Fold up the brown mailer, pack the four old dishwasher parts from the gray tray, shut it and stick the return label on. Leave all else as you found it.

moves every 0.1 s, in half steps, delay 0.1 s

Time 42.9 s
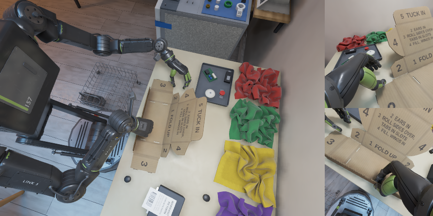C568 R472689306472592528594532487000t514533623i521544622m507546622r488546621l472549609e415663240 L517696360501584446405518526040t515481624i521426626m504426626r487425622l472423609e420666399

R498508498
Rm498493496r500499500
hold
hold
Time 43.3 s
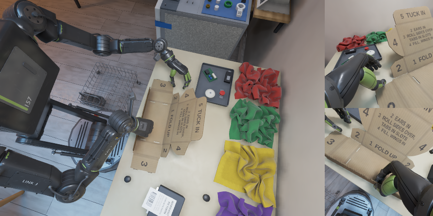C568 R472689306473592528594532487000t514533623i521544622m506545622r488545621l472549609e415663240 L517696360501584446405518526040t515481624i521426626m504426626r487425622l472423609e420666399

Rt504535483m499495497
L498498498
R490508499500502500500m500496498 L491498489500502500500
R484508499500506500500t503534483m500498499 L483500479502506502500
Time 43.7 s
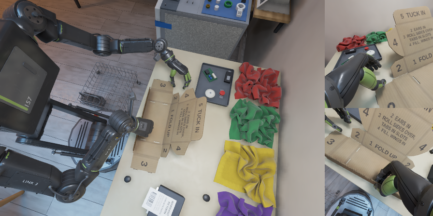C568 R472689306473592528594532487000t514533623i521544622m504545622r488545621l472549609e415663240 L517696360501584446405518526040t515481624i521426626m504426626r487425622l472423609e420666399

R480508497500508502500 L476504462503510508500
R480510497500508502500m500496498 L473506452505512514500
R482510497500506502500 L456492463501508512500
L435474486494504506500
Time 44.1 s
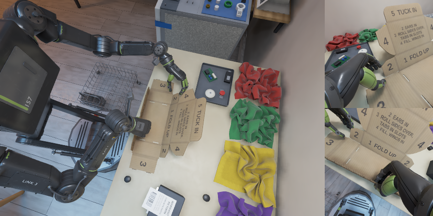C568 R470689306475592530593532482000t514533623i521544622m505547623r487546622l472549609e413664240 L512697352491585448406510533040t515481624i521426626m504426626r487425622l472423609e421666398

L420470497504500500500
L419476489522500495500
L430486473534502494500
L442492462539502493500i500502500
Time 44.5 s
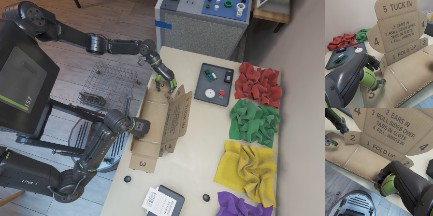C568 R469689306475592530593532482000t513533623i521544622m505546623r487547622l472549609e413664240 L496692351492590457406508534041t515481624i521424626m504426626r487425622l472423609e410669404

L459496453533498486500
L473496450521496479500
L485498449506494476500
L495500454496494476500
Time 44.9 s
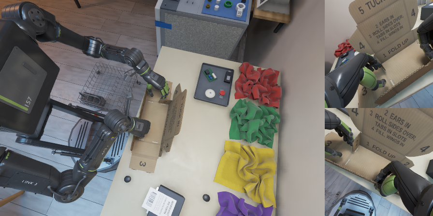C568 R469689306474592530593532482000t513533623i521544622m505546622r487547622l472549609e413664240 L489692342504597476407512534040t515481624i521426626m504426626r487425622l472423609e406672402

L500504464491496477500
L501502478491496481500i501500499
L494470496495498488500
L485430515
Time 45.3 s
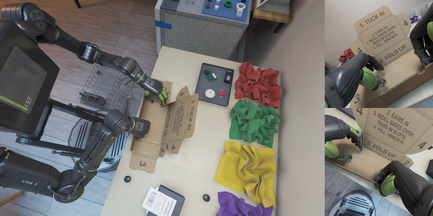C568 R469689306474592530593532482000t513533623i521544622m505546622r487547622l472549609e413664240 L489692335519594471409527530039t515481624i521427625m504426626r487425622l472423609e399676396

L469426540492498495500
L454446559481496491500i500499501
L443474574473494486500
L438494582469494484500
